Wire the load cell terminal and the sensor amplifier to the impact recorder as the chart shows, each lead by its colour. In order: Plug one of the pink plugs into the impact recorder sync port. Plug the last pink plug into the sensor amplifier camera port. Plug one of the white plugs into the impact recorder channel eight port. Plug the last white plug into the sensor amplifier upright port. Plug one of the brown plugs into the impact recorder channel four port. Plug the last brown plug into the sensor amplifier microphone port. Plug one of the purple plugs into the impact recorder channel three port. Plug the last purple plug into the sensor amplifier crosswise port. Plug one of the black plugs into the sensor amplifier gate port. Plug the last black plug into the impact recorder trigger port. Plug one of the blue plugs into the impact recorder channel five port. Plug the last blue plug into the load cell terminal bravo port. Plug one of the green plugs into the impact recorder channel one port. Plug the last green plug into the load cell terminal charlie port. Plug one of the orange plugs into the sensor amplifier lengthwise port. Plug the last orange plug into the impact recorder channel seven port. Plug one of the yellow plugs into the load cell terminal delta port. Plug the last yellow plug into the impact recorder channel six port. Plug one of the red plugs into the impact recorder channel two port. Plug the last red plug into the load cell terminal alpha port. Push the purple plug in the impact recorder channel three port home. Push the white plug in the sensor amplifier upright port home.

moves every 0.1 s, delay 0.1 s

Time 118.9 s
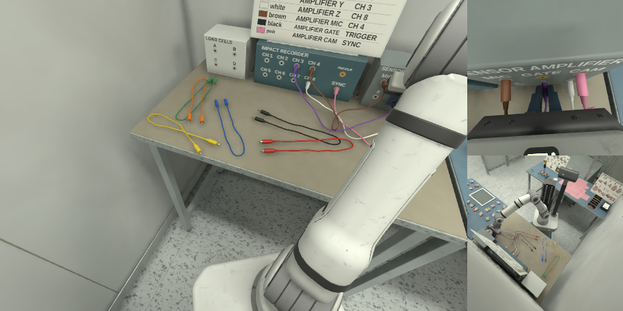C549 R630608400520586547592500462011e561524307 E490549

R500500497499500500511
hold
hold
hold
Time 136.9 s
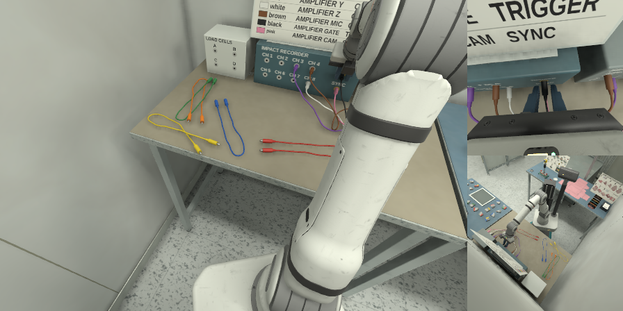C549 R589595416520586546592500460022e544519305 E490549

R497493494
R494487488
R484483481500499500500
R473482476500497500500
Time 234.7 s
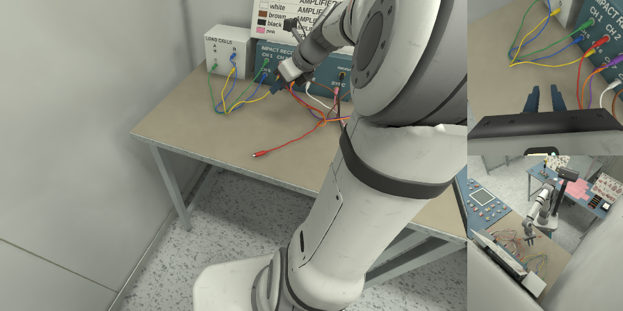C549 R531593392463586535568500573022e534514286 E490549

R495507469500467500500
R495507467500467499500
R495507465500467499500
R496508462499467499500
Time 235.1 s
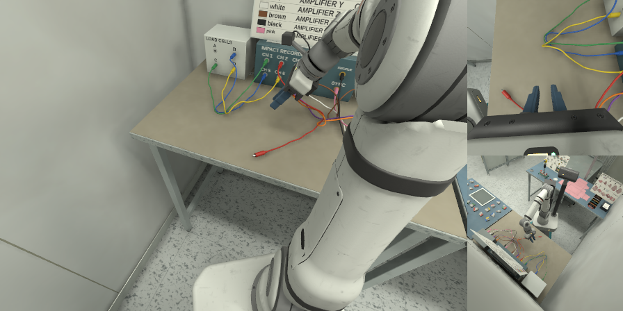C549 R529596378451586513525499597022e534514286 E490549

R495509459499467499500
R493512460499469500500
R491518461499472500500
R490521470500479499500
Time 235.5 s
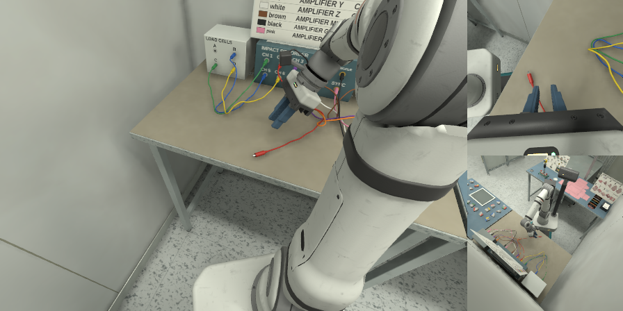C549 R526601361451586489477500597022e533513284 E490549

R490519483500490499500
R494514494500497500500
R497506499
hold
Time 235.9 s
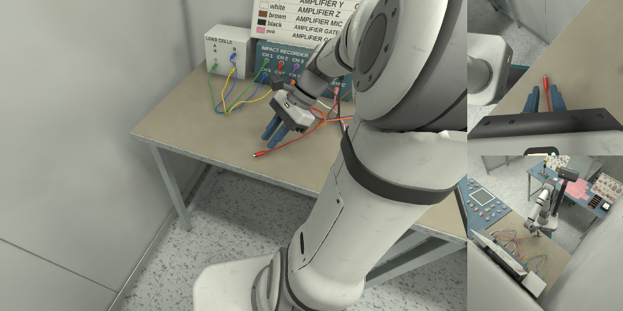C549 R522608354453587482463500593022e533513284 E490549

hold
hold
R496507498
R492513496
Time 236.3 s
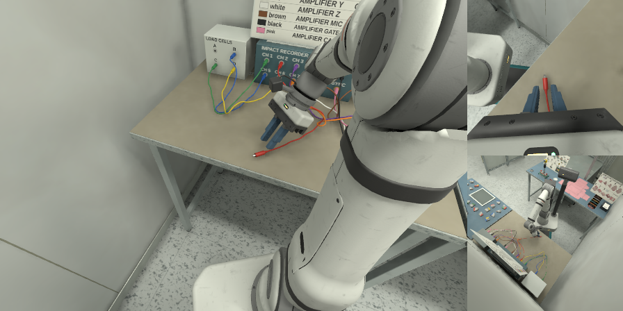C549 R522608354453587482464500593022e533513285 E490549

R492517497
R494517497
R496514499
R498510499
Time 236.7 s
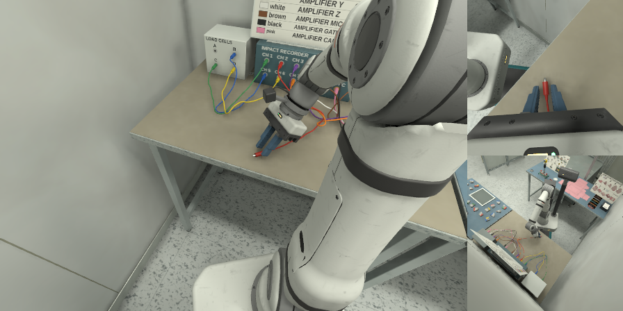C549 R519615353453587482463500593022e533514287 E490549

hold
hold
R500502500500500500478
hold
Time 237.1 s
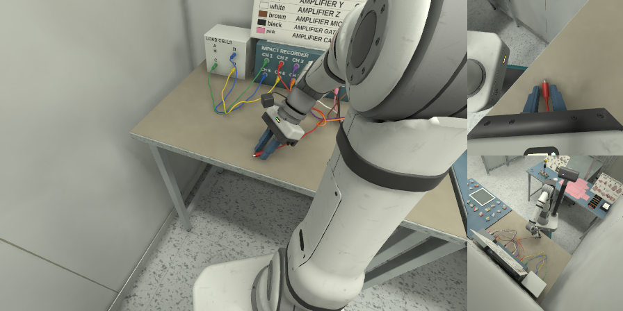C549 R518617353453586482463500593022e533514288 E490549

hold
hold
hold
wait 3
R502492502
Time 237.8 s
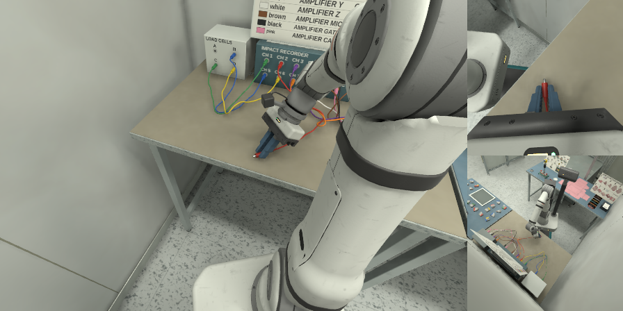C549 R519617353453586481463500593011e533514288 E490549

R503480503
R503465507500503500500
R499456514500508500500
R490454527500517500500
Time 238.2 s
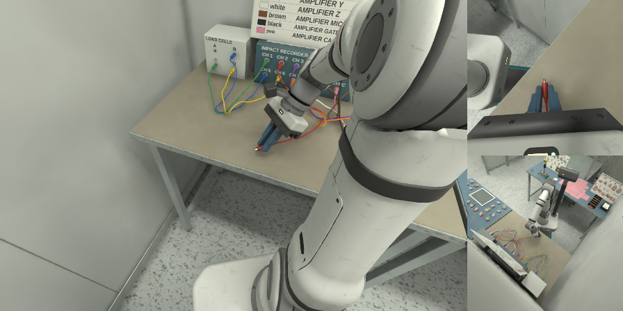C549 R520606355453587484467500594011e532513282 E490549

R480455538500525500500
R476459545499530501500
R474464546500532501500
R475471545501533501500
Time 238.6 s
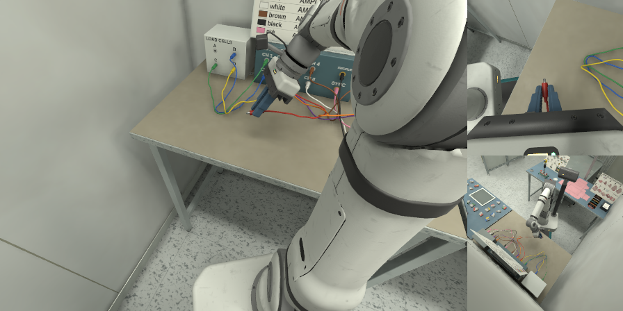C549 R512587372451587502505501600011e531513282 E490549

R476476544501534501500
R478482543501534501500
R478487541501534501500
R479493539501534501500
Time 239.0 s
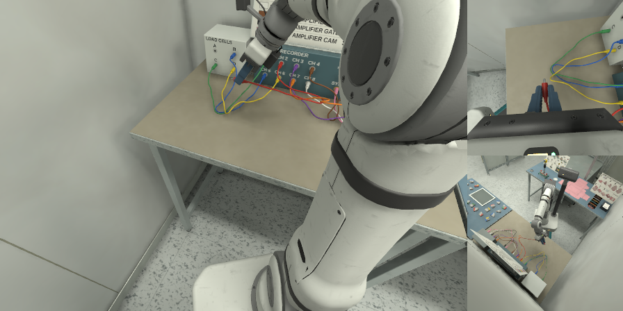C549 R502578391458587526553500585011e530513284 E490549

R481497537501532501500
R485500531500526501500
R488501524500520500500
R490502520501518500500
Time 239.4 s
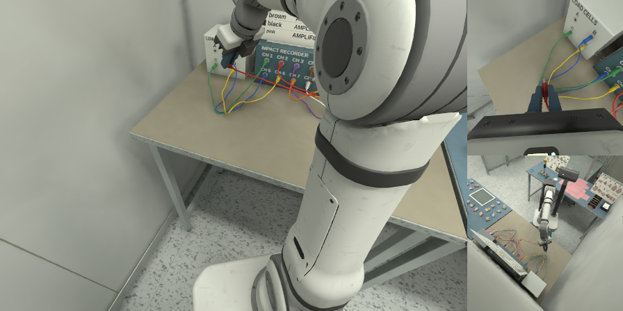C549 R494577406472587541583501555011e527514291 E490549

R490502519501517500500
R490503520500517500500
R489503521500517500500
R489504521500516500500
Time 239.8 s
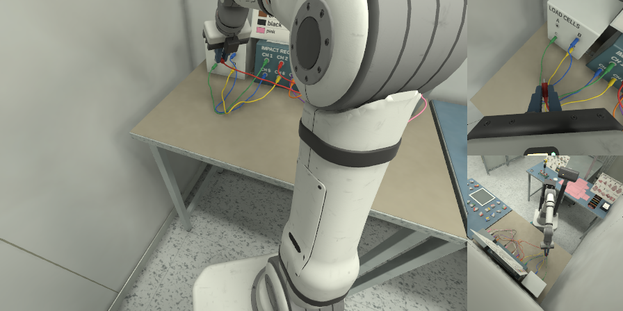C549 R490578415484587548595500532011e523516298 E490549

R489505522500517500500
R484510532500524500500
R478516543501530500500
R475522549501531500500
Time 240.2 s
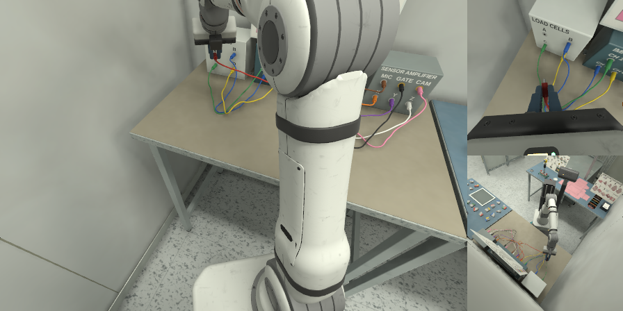C549 R484581427500587550600500500011e514523314 E490549

R478523548501528501500
R488523545501520501500
R498521541501513500500
R504515532
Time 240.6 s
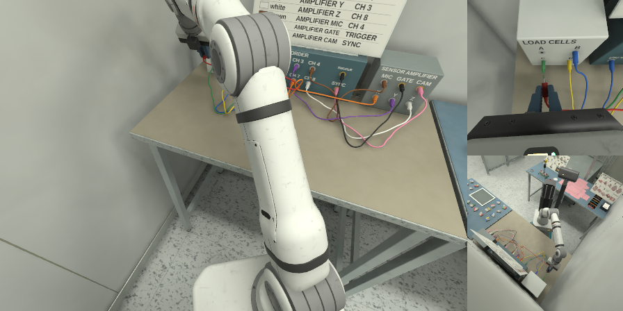C549 R477591447518586547594500465011e503541336 E490549

R505510521501502500500
R505503510
hold
hold
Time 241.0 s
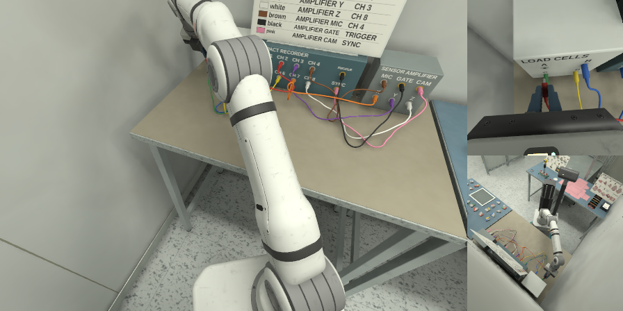C549 R479595455520586547592500461011e502547341 E490549

hold
R503499505
R507499510
R507499512501500500500
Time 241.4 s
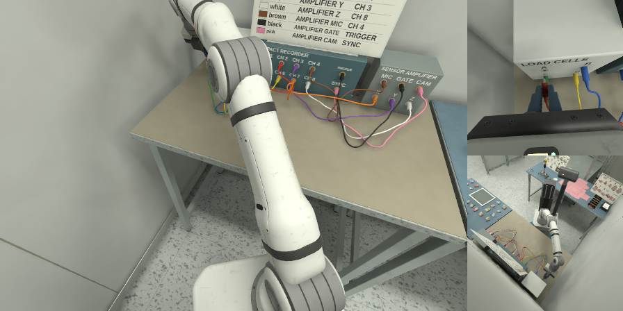C549 R480594458520586547592500462011e502548343 E490549

R506499510
R505500509
R504501509
R505502510
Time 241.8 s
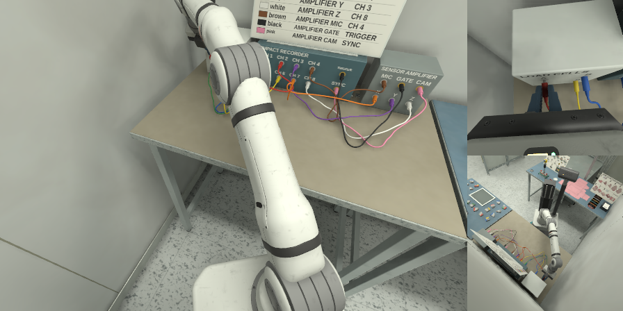C549 R482594461520586547592500462011e503552347 E490549

R505502511
R505502510
R503502506
R502502503
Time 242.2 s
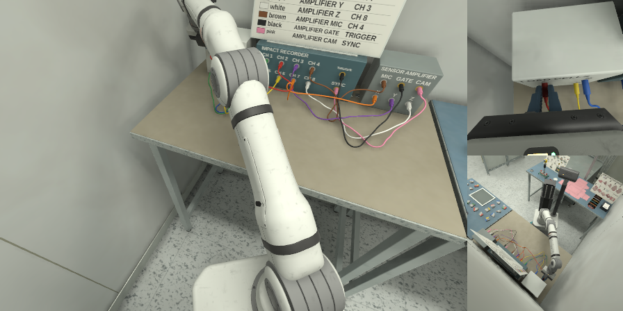C549 R482594463519586547592500462011e503554349 E490549

R500501499
R500501498
hold
hold
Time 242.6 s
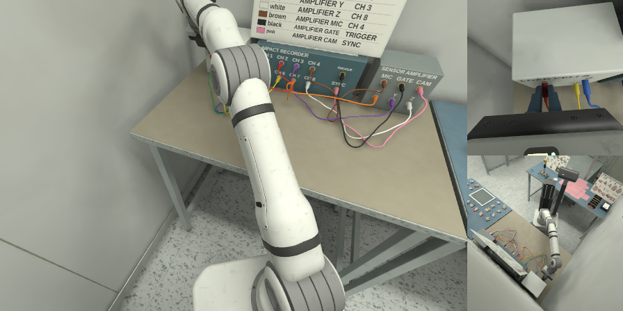C549 R482594462520585548592500462011e503552346 E490549

R500501498499500500511
hold
hold
hold
R499498498
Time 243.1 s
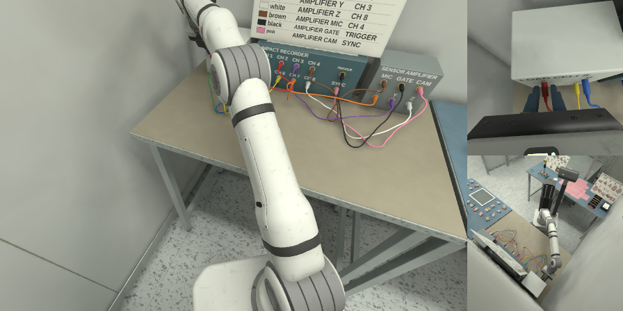C549 R482594462520586548592500462022e503552346 E490549

R497493494
R496487487
R497480476
R501478465
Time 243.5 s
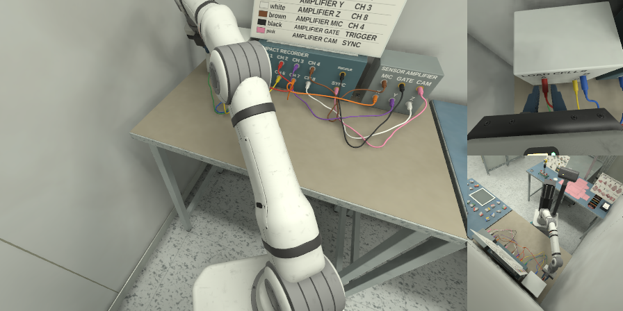C549 R481591457520586548592500462022e503546341 E490549

R513484456
R525492452
R534496452
R539498454
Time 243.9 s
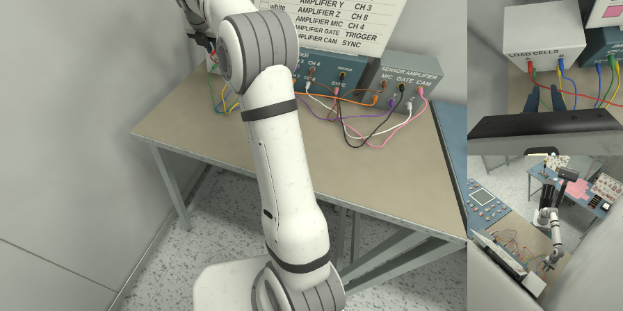C549 R488585438519585548593500462022e512527321 E490549

R544499460498501500500
R548498466
R552498474
R556498480499500500500
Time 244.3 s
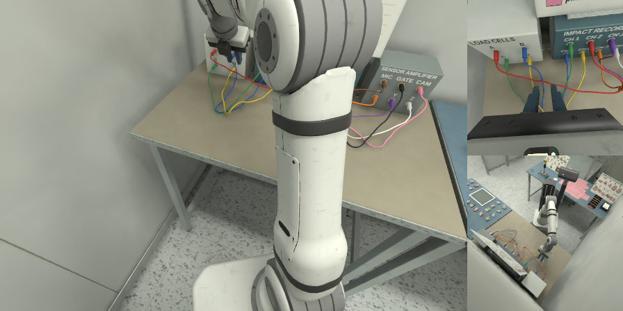C549 R508584422519586547592500461022e522518304 E490549

R558498487
R559498494
R558499502
R555501508
